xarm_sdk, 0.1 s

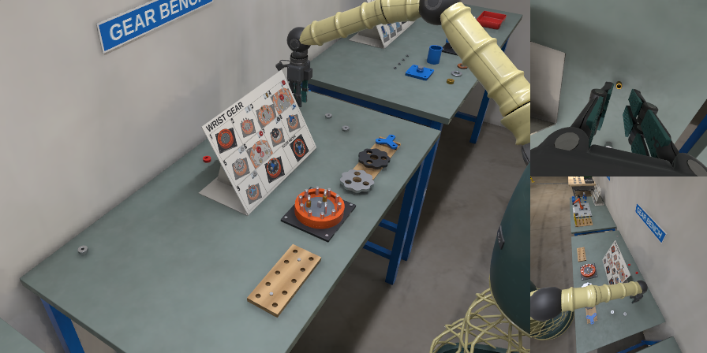R 819 -651 91, -1 0 -100, -33 -94 0, 28. Base. Camera 569 972 1019, 18 -76 -62, -97 -22 -1
arm.set_servo_cartesian([818.8, -651.2, 90.6, 179.7, 0.7, -19.2])
arm.set_gripper_position(216)
base.move(0.0, 0.0, 0.0)

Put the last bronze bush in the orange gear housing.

arm.set_servo_cartesian([823.5, -651.6, 66.7, 180.1, 0.3, -19.5])
arm.set_gripper_position(247)
base.move(0.1, 0.0, 0.0)
